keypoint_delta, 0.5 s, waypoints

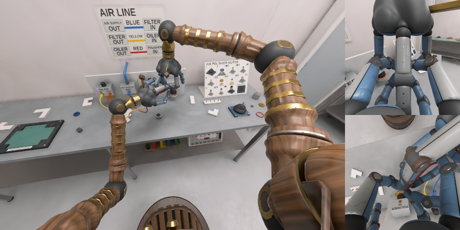R -19 398 596, 0 100 0, -66 0 75, 11, tips 0 -15 161, 116 0 177, 1 16 162, -115 0 177. L -40 386 579, 75 8 65, 51 -71 -49, 37, tips 0 29 177, 28 0 177, 0 -28 177, -28 0 177. Base. Camera 666, 0 73 69, 100 0 0

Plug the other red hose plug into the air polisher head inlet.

R500500500492500509507500492t500515488i500500500m500476479r499500500 L501505500492509507506489493t500495499i494500498m500506498r506500498 B500500500
